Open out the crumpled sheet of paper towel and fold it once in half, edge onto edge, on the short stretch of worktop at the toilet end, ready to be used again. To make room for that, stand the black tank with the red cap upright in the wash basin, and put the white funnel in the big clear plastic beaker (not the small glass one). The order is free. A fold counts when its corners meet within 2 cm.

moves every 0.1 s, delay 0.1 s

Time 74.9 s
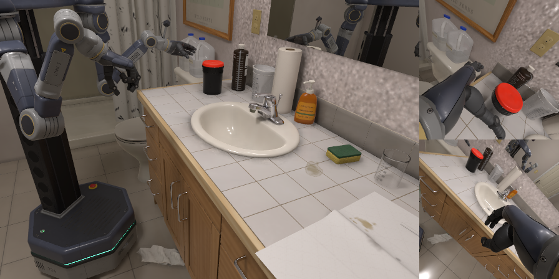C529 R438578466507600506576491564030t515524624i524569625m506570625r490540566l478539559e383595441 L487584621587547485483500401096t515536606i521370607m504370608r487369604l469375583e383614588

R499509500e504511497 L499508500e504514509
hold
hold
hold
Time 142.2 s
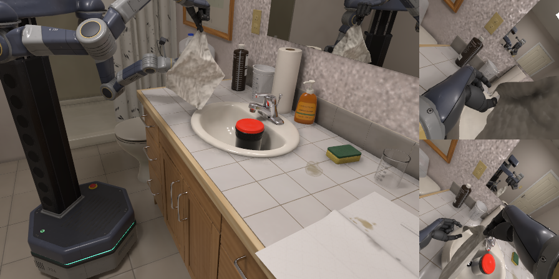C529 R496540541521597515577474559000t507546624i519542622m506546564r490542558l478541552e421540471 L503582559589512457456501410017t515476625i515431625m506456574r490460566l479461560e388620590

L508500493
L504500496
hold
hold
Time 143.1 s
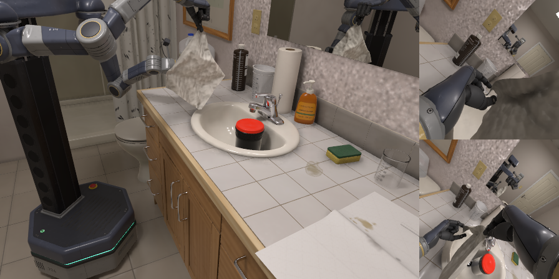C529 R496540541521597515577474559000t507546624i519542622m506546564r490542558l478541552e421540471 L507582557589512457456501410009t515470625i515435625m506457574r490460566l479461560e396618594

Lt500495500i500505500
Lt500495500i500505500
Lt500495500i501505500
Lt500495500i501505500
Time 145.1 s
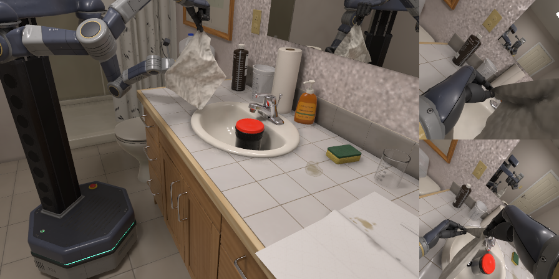C529 R496540541521597515577474559000t507546624i519542622m506546564r490542558l478541552e421540471 L507582557589512457456501410000t514458626i518446626m507456566r490460558l479460554e396618594

Lm500499498l500499498
Lm500499498r499499499
Ll500499499
Lr500499499
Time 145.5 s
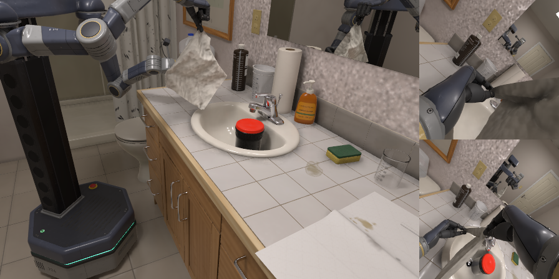C529 R496540541521597515577474559000t507546624i519542622m506546564r490542558l478541552e421540471 L507582557589512457456501410000t514458626i518446626m507455563r490459557l478459551e396618594

Lr500499499
Lr500499499
hold
hold
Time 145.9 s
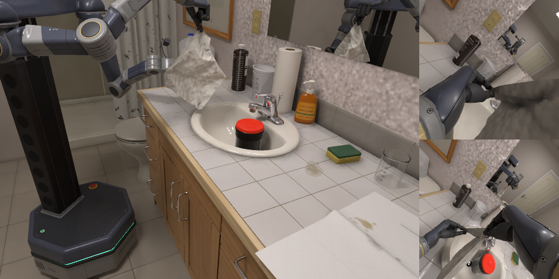C529 R496540541521597515577474559000t507546624i519542622m506546564r490542558l478541552e421540471 L507582557589512457456501410000t514458626i518446626m507455563r490458556l478458551e396618594

hold
hold
hold
hold
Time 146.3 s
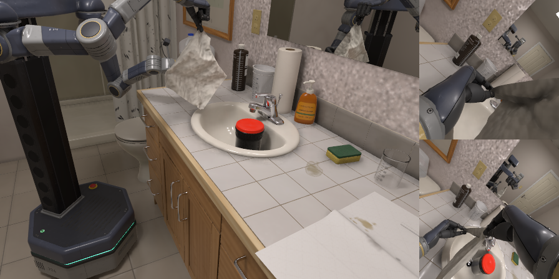C529 R496540541521597515577474559000t507546624i519542622m506546564r490542558l478541552e421540471 L507582557589512457456501410000t514458626i518446626m507455563r490457556l478458551e396618594

hold
hold
Le499501495
Le495503489
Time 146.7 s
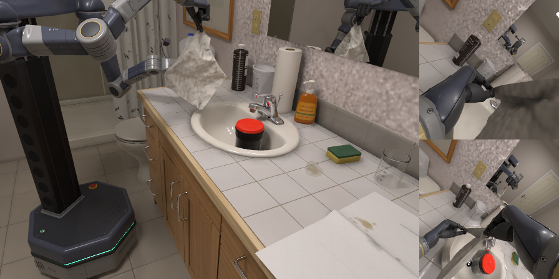C529 R496540541521597515577474559000t507546624i519542622m506546564r490542558l478541552e421540471 L507582557589512457456501410000t514458626i518446626m507455563r490457556l478458551e396618594

Le494504486
Le495503487
Le495502489
R496499502500499500500 L498498503502502500500
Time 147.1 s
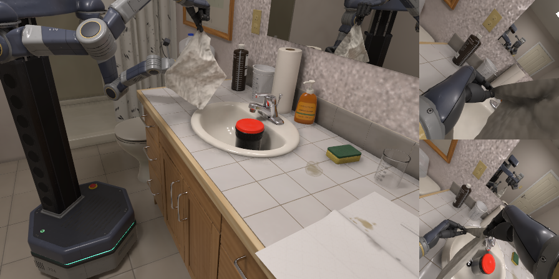C529 R496540541521597515577474559000t507546624i519542622m506546564r490542558l478541552e421540471 L507582557589512457456501410000t514458626i518446626m507455563r490457556l478458551e393620589

R493499505500497499500 L498497507504505501500
R489500509499495498500 L498495512506508501500
R487500510499495497500 L497493514509510501500
R486499511499494497500 L497492515510511501500
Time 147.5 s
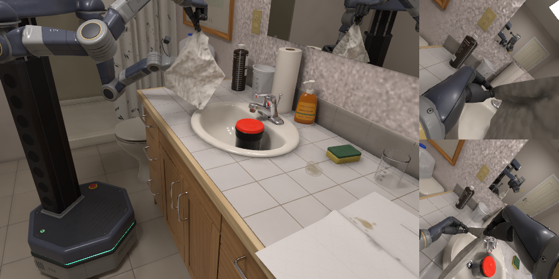C529 R493540544522596516573473563000t507546624i519542622m506546564r490542558l478541552e421541471 L506581561585517450448506415000t514458626i518446626m507455563r490457556l478458551e390620587

R486499510499494497500 L497492515510511501500
R486500511498493497500 L497492515510511501500
R487501511498493497500 L497492514510512501500
R486500511499494497500 L497492514510512501500
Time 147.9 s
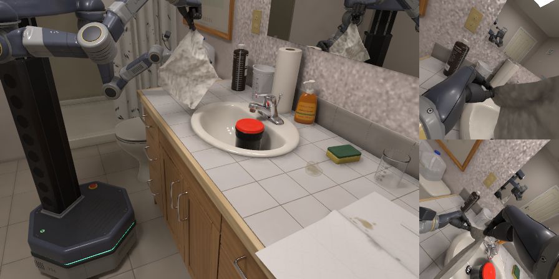C529 R488540549525596516565471570000t507546624i519542622m506546564r490542558l478541552e421543471 L505579567575527440435517426000t513458626i518447626m507455563r490457556l478458551e389619592

R486500511499494497500e500501499 L497493514510512501500
R486500511499494497500 L497493513510512501500
R486500511499494497500 L497492513510511501500e506483535
R486500511499493498500 L496492513510511501500e506481532
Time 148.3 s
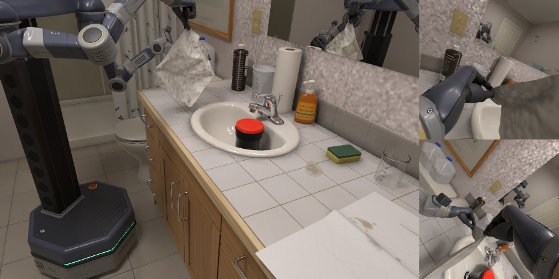C529 R483540554528595517557470576000t507546624i519542622m506546564r490542558l478541552e421544471 L504576573563538432422526443000t513458626i518447626m507455563r490457556l478458551e391615607

R485501510498493498500 L496492513510512501500e505478535
R485501510498494497500 L496491513510512502500
R486501511499494497500 L495491512510511502500
R486501511499493497500 L495491511510511501500
